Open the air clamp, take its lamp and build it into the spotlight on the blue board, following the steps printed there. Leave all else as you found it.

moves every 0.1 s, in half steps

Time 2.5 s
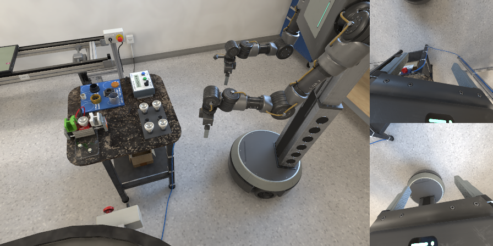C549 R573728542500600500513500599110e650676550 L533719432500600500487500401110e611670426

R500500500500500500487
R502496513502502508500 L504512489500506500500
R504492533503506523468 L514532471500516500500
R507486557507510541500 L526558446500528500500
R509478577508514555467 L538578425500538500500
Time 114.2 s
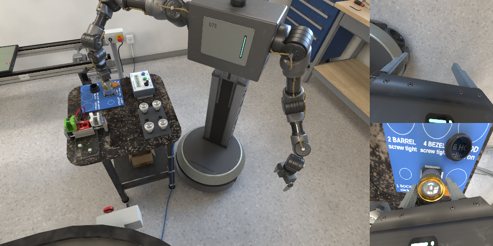C549 R388724515500600499434500575068e411613554 L648802399500600500520500402110e644699456

R502500501500384500500
R500500500500384500500
R500500500499386502500
R500500500500386500500
R502500501500386500500
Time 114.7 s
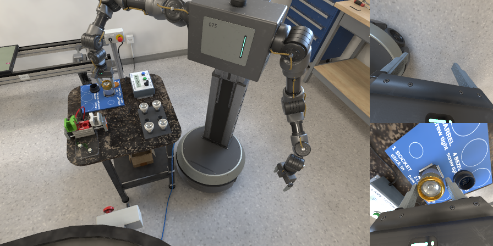C549 R388724515500600500401500488068e411613554 L648802399500600500520500402110e644699456

R500500500500384500500
R501500498499384502500
R500500500499384502500
R500500500499386502500
R500500500500386500500
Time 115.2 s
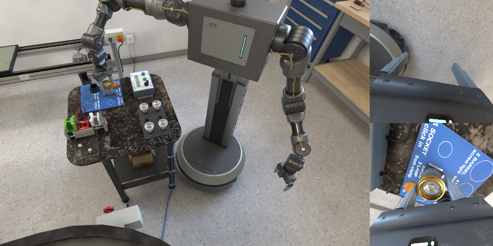C549 R388724515500600499453499412068e411613554 L648802399500600500520500402110e644699456

R500500500500386500500
R500500500500386500500
R500500500499386502500
R500500500499386502500
R500500500499386502500
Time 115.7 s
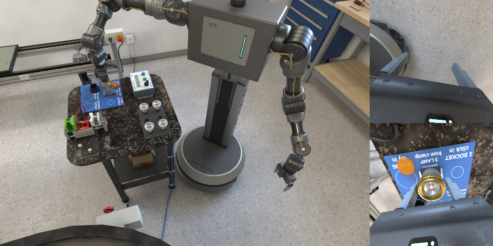C549 R388725515500600499546499411068e411613554 L648802399500600500520500402110e644699456

R500500500500386500500
R500500500500386500500
R500500500500384500500
R500500500499386502500
R500500500499386502500
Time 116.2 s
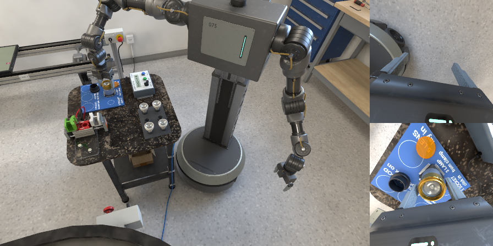C549 R388725515500600499597500478068e411613554 L648802399500600500520500402110e644699456

R500500500500386500500
R500500500500386500500
R500500500500406500500
R500500500500444500500
hold
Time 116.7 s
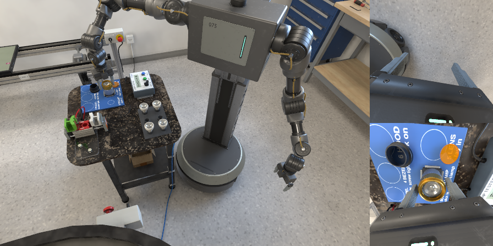C549 R388725515500600500583500556068e411613554 L648802399500600500520500402110e644699456

hold
R501500498500500500460
R501500498500500500460
R500500500500500500460
R500500500499502502460
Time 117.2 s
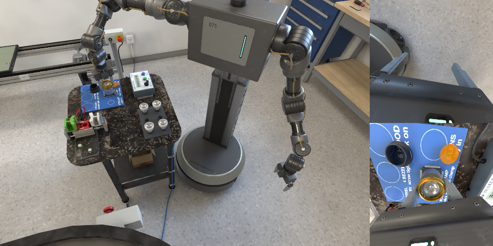C549 R388725515500600500582500557060e411613553 L648802399500600500520500402110e644699456

R500500500500502500490
R500498500500500500490
R500498500500520500490
R500500500500564500500
R500500500500602500500
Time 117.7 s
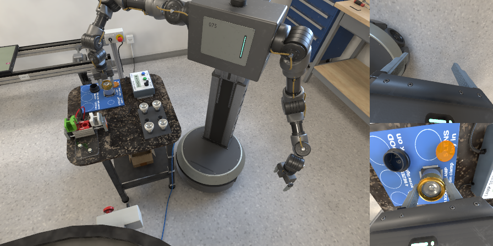C549 R388725515500600500591500542060e411613553 L648802399500600500520500402110e644699456

R500500500500620500500
R498500499500624500500
R498500499500624500500
R498500499500624500500
R500500500500622500500
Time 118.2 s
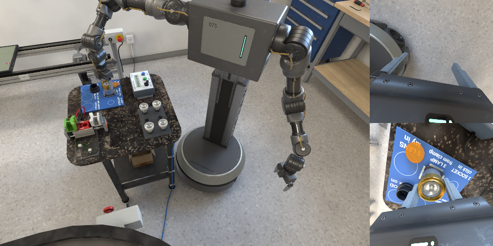C549 R388725515500600500577500436060e411613553 L648802399500600500520500402110e644699456

R500500500500622500500
R498500499500624500500
R498500499500624500500
R498500499498624499500
R500500500498622499500
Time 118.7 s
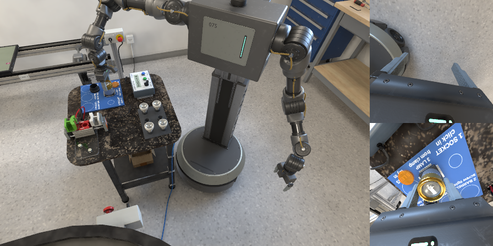C549 R388725515500600500484500401060e411613553 L648802399500600500520500402110e644699456

R498500499500622500500
R498500499501622498500
R498500499500624500500
R500500500498624499500
R500500500498624499500
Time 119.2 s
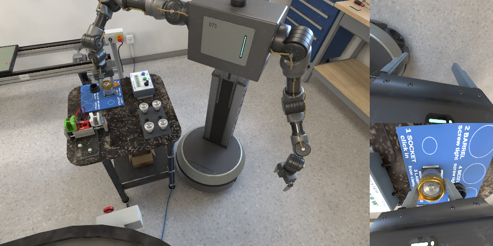C549 R388725515500600500407500464060e411613553 L648802399500600500520500402110e644699456

R500500500498624499500
R499500502500622500500
R500500500501624498500
R500500500501622498500
R500500500500624500500
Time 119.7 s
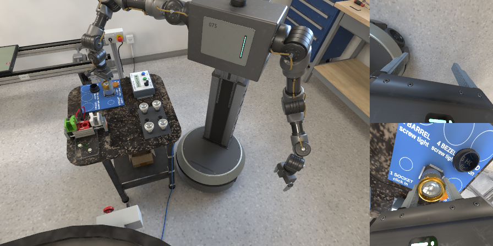C549 R388725515500600500415500553060e411613553 L648802399500600500520500402110e644699456

R500500500500622500500
R500500500498624499500
R500500500499624497500
R500500500499602497500
R500500500500558500500
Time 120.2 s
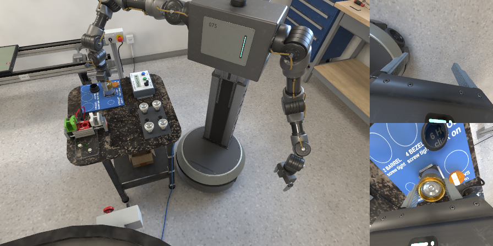C549 R388725515500600500504500600060e411613553 L648802399500600500520500402110e644699456

R500500500500520500500
hold
hold
R500498500498500499514
R500498500498500499508
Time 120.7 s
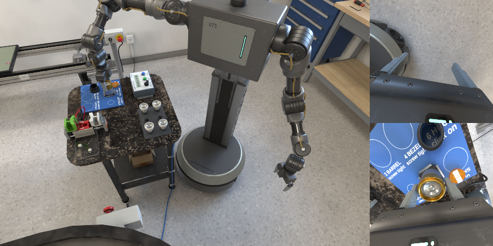C549 R388725515500600500508500600072e411613553 L648802399500600500520500402110e644699456

R500500500
hold
R500500500500496500500
R500500500500462500500
R500500500500420500500
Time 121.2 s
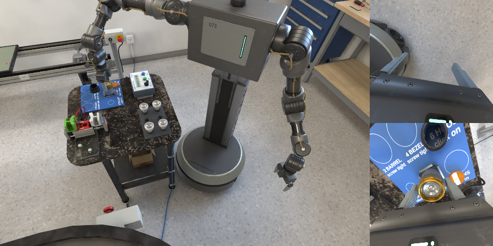C549 R388725515501600499493501600068e411613553 L648802399500600500520500402110e644699456

R500500500499392502500
R500500500499386502500
R500500500499386502500
R500500500500386500500
R500500500500386500500
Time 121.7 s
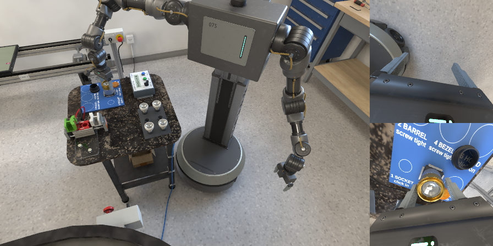C549 R388725515501600499414501552068e411613553 L648802399500600500520500402110e644699456

R501500498500386500500
R500500500499386502500
R500500500499386502500
R500500500499386502500
R501500498499384502500
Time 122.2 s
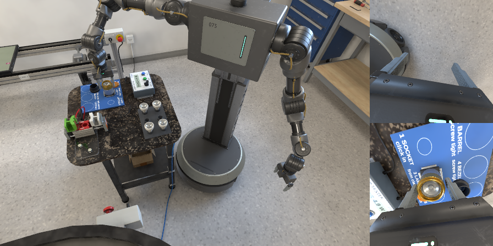C549 R388725515500600499409500460068e411613553 L648802399500600500520500402110e644699456

R500500500499384502500
R500500500502386501500
R500500500502386501500
R500500500500386500500
R500500500499386502500
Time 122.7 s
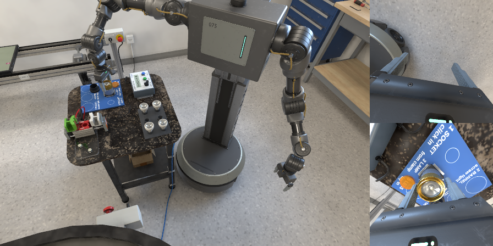C549 R388725515500600500482500402068e411613553 L648802399500600500520500402110e644699456

R500500500499386502500
R500500500500386500500
R500500500500386500500
R500500500500386500500
R502500501499386502500
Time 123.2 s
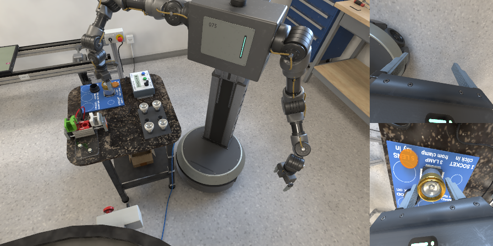C549 R388725515500600500570500429068e411613553 L648802399500600500520500402110e644699456

R500500500499386502500
R500500500500390500500
R500500500500424500500
R500500500500466500500
hold
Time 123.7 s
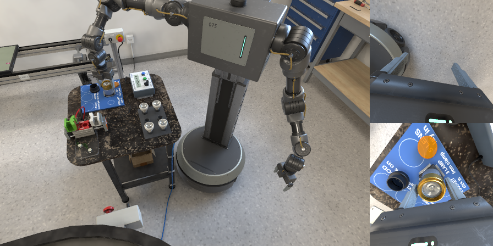C549 R388725515500600500599500484068e411613553 L648802399500600500520500402110e644699456

R500498500500500500460
R500500500500500500460
R500500500500500500460
R500500500500502500490
R500500500500506500490
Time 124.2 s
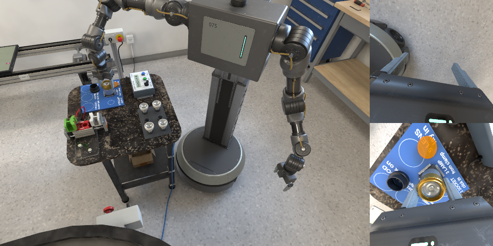C549 R388725515500600500599500483059e411613553 L648802399500600500520500402110e644699456

R500500500500538500490
R500500500500576500500
R500500500500604500500
R500500500501612498500
R500500500501612498500
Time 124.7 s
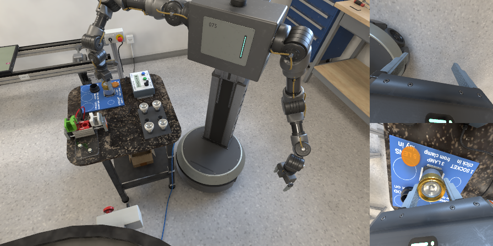C549 R388725515500600500564500423059e411612553 L648802399500600500520500402110e644699456

R500500500500610500500
R500500500500610500500
R500500500498612499500
R498500499499610497500
R498500499498610499500
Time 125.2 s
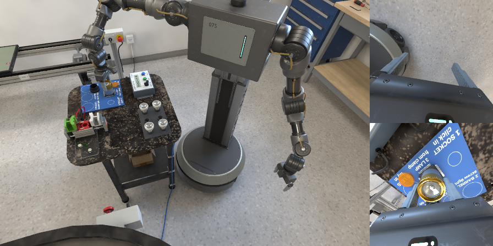C549 R388725515500600500486500401059e411613553 L648802399500600500520500402110e644699456

R498500499500610500500
R500502500500612500500
R498500499500612500500
R500500500500612500500
R500500500498612499500
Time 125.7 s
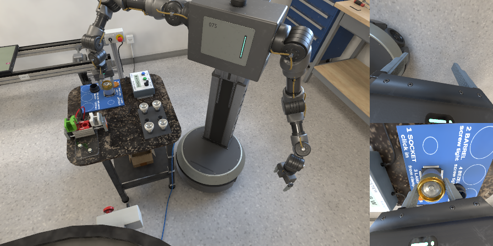C549 R388725515500600500408500461059e411613553 L648802399500600500520500402110e644699456

R497500501498612499500
R498500499500614500500
R498500499500608500500
R498500499500578500500
hold
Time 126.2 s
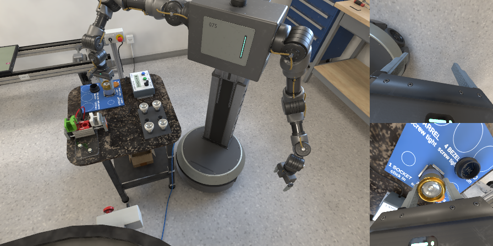C549 R388725515500600500407500537060e411613553 L648802399500600500520500402110e644699456

hold
hold
R497502501500504500515
R497502501500504500512
hold
hold
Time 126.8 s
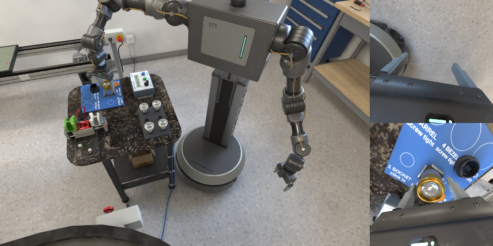C549 R388726515500600500408500539071e411613553 L648802399500600500520500402110e644699456

hold
R503498499
hold
hold
hold
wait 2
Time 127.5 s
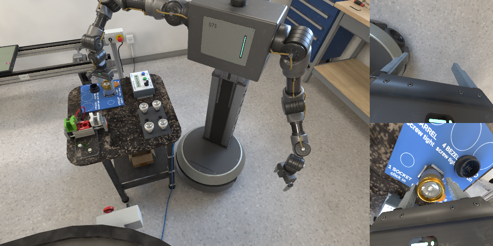C549 R388726515500600500408500539072e411613553 L648802399500600500520500402110e644699456

R500476500500502500500
R501454503500504500500
R504440514500506500500e510454522
R511448529500506500497e515448522
R515466557498508499507e522440531
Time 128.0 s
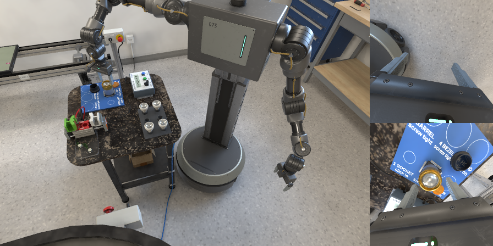C549 R389716517500600500409500542072e412605556 L648802399500600500520500402110e644699456

R524490583501508498500e522440526
R522516582500508500500
R519538567500506500500
R510560538
R504572516
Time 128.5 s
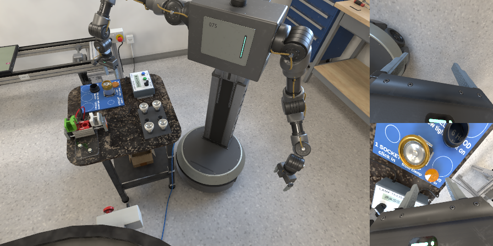C549 R393719533500600500412500547069e415599560 L648802399500600500520500402110e644699456

R502568504
R500550500
R500526500
hold
hold
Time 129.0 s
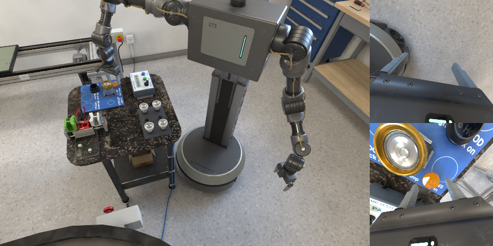C549 R393731534500600500412500547069e413607557 L648802399500600500520500402110e644699456

hold
hold
R500512500
R500524500
R502530501
R499524502
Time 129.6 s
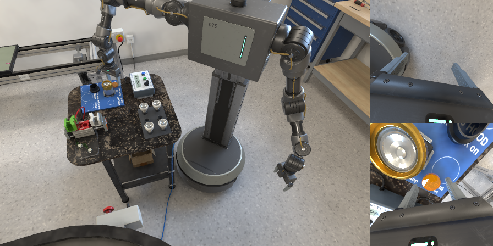C549 R393735534500600500412500547069e412610556 L648802399500600500520500402110e645699456

R500514500
hold
hold
R500498500500500500473
hold
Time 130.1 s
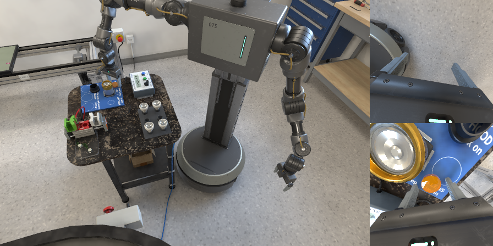C549 R393737534500600500412500547065e412611556 L648802399500600500520500402110e645699456

hold
hold
hold
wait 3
R500472500
R500442500
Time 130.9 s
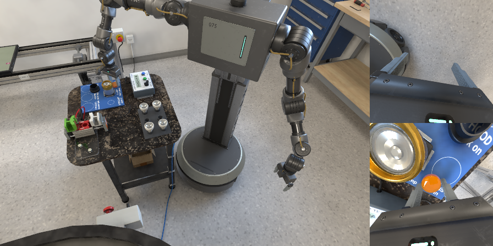C549 R393736534500600500412500547047e412610556 L648802399500600500520500402110e644699456

R500412500
R502400497
R496410475500498500500
R487432451500494500500
R479462424500492500500
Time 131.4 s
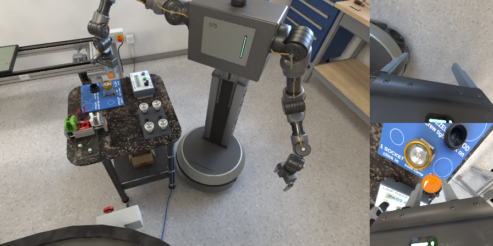C549 R392715530499600500411500546047e416596560 L648802399500600500520500402110e645699456

R475484414501490498500
R480502426
R487512451500496500500
R495512476
R498506492
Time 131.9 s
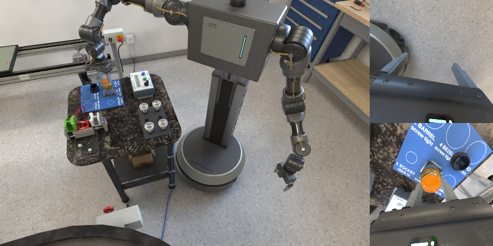C549 R388714516500600500409500541047e412605556 L648802399500600500520500402110e644699456

hold
hold
hold
R502502501
R502504501
R500506500
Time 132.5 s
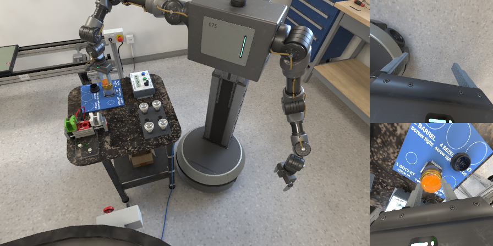C549 R388715515500600500409500541047e412605556 L648802399500600500520500402110e644699456

R500508500
R500512500
R500512500
R500510500
hold
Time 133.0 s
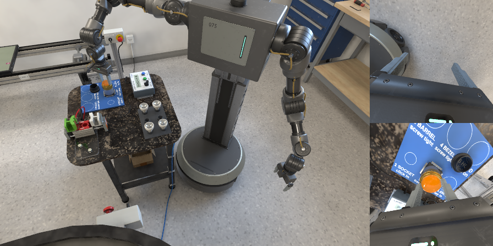C549 R388717515500600500409500541047e412607555 L648802399500600500520500402110e645699456

R500500500
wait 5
R500500500500500500514
R500500500500500500512
hold
hold
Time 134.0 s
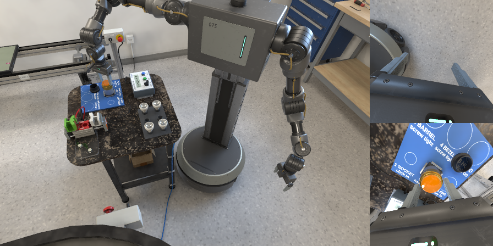C549 R388717515500600500409500541059e412607555 L648802399500600500520500402110e645699456

hold
hold
R492484502500518500500
R478472506500534500506
R448470514500544500500
R424484523500542500508
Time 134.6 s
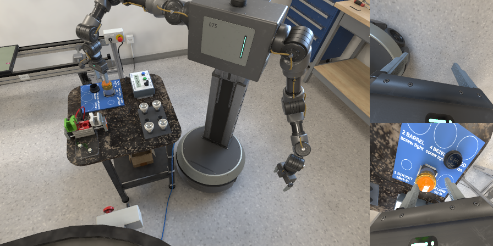C549 R382713517500600500420500560067e412605556 L648802399500600500520500402110e644699456

R405502529500540500500
R401520528500536500500
R425542522503524499500
R453556514502512501500
R480556507
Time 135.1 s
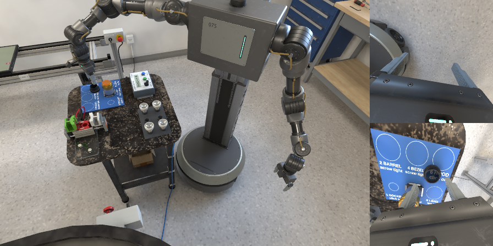C549 R364721522501600500435500576067e409618549 L648802399500600500520500402110e644699456

R494546503
R500528500
hold
R500502500500500500500
hold
hold
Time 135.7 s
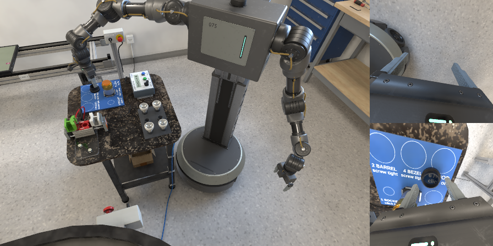C549 R364726523500600500435500576067e409623547 L648802399500600500520500402110e644699456

R501518498
R501536498
R501544498
R500536500
R500522500
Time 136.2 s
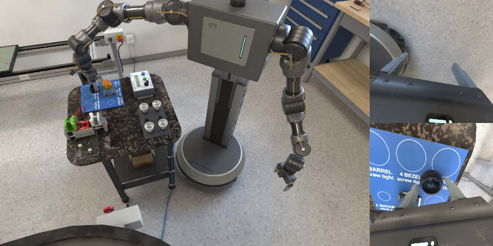C549 R364733522500600500435500576067e409628545 L648802399500600500520500402110e645699456

hold
R500500500
R500500500500500500460
R500500500500500500460
R500500500500500500460
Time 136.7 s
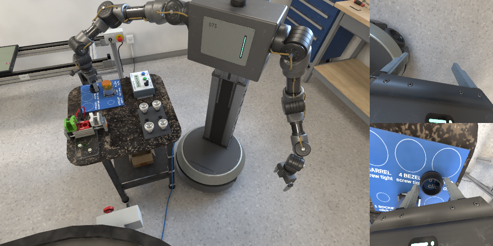C549 R364734522500600500435500576065e409629545 L648802399500600500520500402110e645699456

R500498500500500500460
R500498500500500500460
R500500500500500500490
R500500500500500500490
R500500500500500500490
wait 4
R500474500
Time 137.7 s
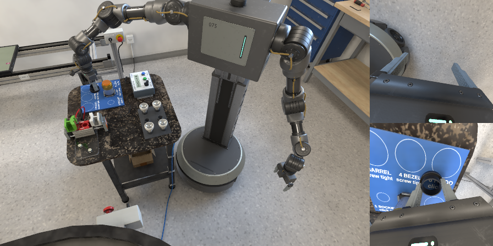C549 R364734522500600500435500576046e409629545 L648802399500600500520500402110e644699456

R500446500
R500416500
R505404499
R519410495500494500500
R536428489500484500500
